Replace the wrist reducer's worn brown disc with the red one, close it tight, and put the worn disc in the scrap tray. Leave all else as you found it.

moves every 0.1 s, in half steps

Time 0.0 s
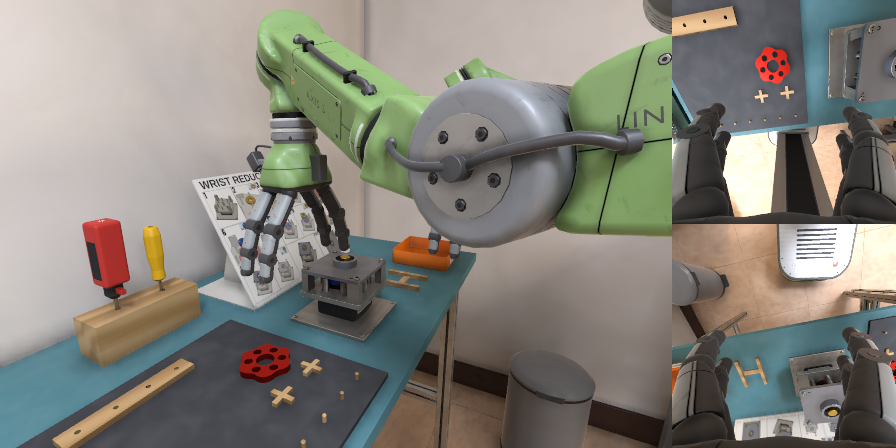C514 R555548405500600500436500423126t518426647i518574647m482574647r482426647e611511358 L487540367500600500564500577126t518574647i518426647m482426647r482574647e527505308

R500498498 L500498498
R500494498 L502494498
R502482498e500484500 L502482498e500484500
R502466498e500468500 L502466498e500468500
R502452498e500454500 L500450498e500454500
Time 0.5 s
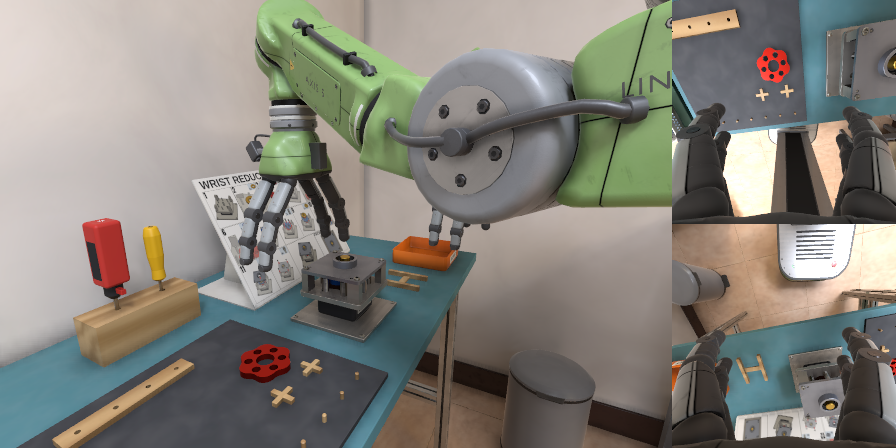C514 R555543405500600500436500423126t518426647i518574647m482574647r482426647e611507358 L487535367500600500564500577126t518574647i518426647m482426647r482574647e527502308

R500446498e500448500 L500446498e500448500
R500448498e500450500 L500450498e500450500
R500454498e500454500 L502454498e500454500
R502456498e500456500 L502454498e500456500
R502454498e500456500 L502454498e500456500
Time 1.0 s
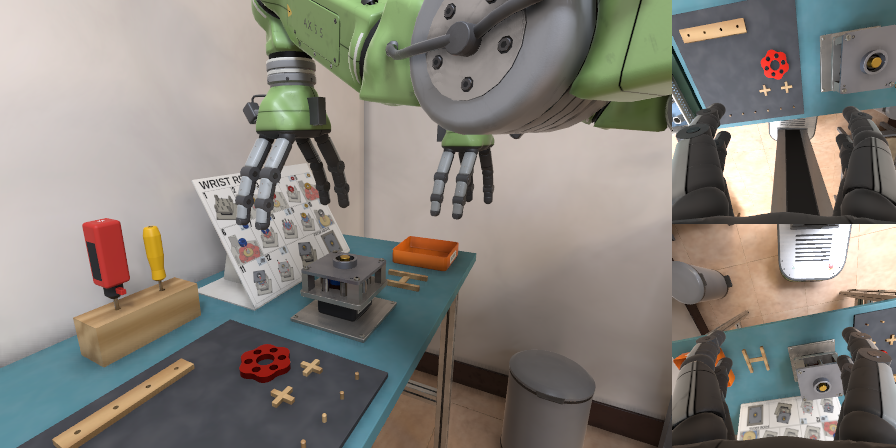C514 R555531404500600500436500423126t518426647i518574647m482574647r482426647e611494358 L487524367500600500564500577126t518574647i518426647m482426647r482574647e527489308

R502456498e500458500 L500456498e500458500
R500468498e502466498 L500468498e502466498
R500484498e502482498 L500484498e502482498
Le500498500
Re502500498 Le500502498
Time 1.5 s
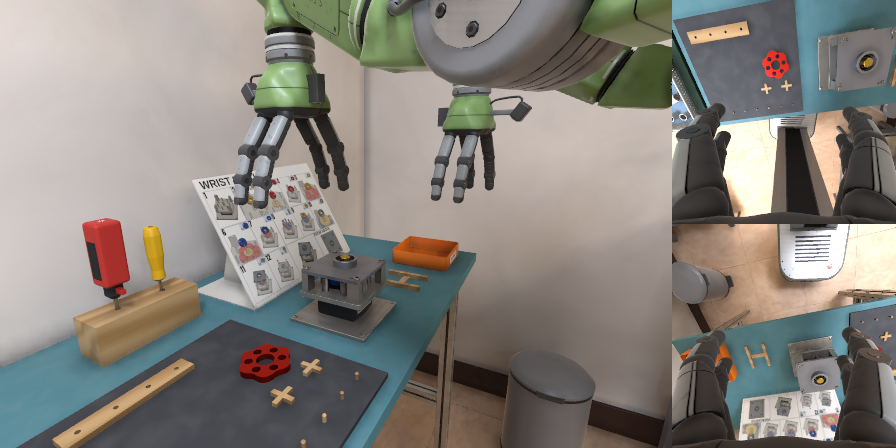C514 R555525405500600500436500423126t518426647i518574647m482574647r482426647e611488358 L487517367500600500564500576126t518574647i518426647m482426647r482574647e527482308

hold
hold
hold
B504495503
B512487508
